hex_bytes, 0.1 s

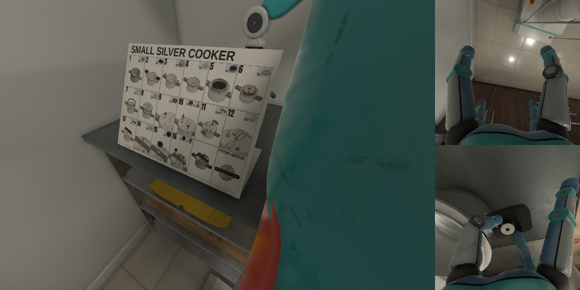R 111 196 526, 0 100 0, 2 0 -100, 28, tips 0 -21 123, 95 0 109, 0 21 123, -95 0 109. L -342 125 -232, 0 100 0, 87 0 50, 126, tips 0 73 123, 73 0 123, 0 -73 123, -73 0 123. Base. Head -60 38. Camera 291, 0 62 79, 100 0 0

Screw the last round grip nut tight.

800800800800800800D208008417FF8008008008007C87FC800800800800800800800800800000800800800800800800800800800800800800800800800800800
